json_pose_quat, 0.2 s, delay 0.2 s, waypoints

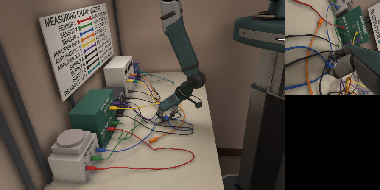R 332 -254 18, -10 -34 -93, 96 -29 0, 16, tips 16 34 123, 25 66 125, 8 65 125. Base. Camera 751 503 567, -34 -83 -44, -91 41 -9
{"arm": {"position": [0.332, -0.254, 0.018], "rotation": [0.108, 0.790, 0.586, -0.146], "gripper": 0.016, "thumb": [0.016, 0.034, 0.123], "index": [0.025, 0.066, 0.125], "middle": [0.008, 0.065, 0.125]}, "base": [0.000, 0.000, 0.000]}

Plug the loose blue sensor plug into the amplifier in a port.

{"arm": {"position": [0.334, -0.253, 0.014], "rotation": [0.062, 0.835, 0.537, -0.107], "gripper": 0.000, "thumb": [0.018, 0.055, 0.115], "index": [0.023, 0.054, 0.121], "middle": [0.006, 0.053, 0.120]}}
